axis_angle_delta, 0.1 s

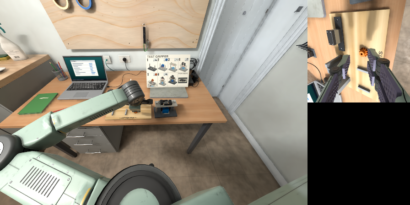R 665 -54 94, 50 -5 -86, -83 27 -49, 34. Base. Camera 233 -24 553, 67 -21 -71, -30 -95 0

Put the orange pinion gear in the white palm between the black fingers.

position: 0.2 1.2 -0.4; rotation: 0.02 -0.99 0.12 1.6
base: 0.0 0.0 0.0
